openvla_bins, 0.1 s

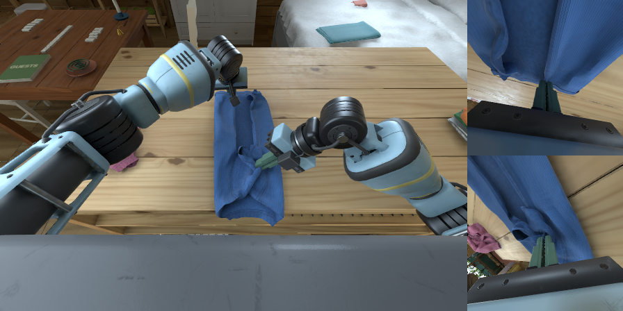R 74 23 464, -56 39 73, 77 57 29, 3. L -5 -232 638, 9 4 100, -100 2 9, 2. Base. Head 0 58. Camera 1265, 0 -53 -85

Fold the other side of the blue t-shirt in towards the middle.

129 128 127 128 128 128 0 131 128 128 128 128 128 0 128 128 128 128 128
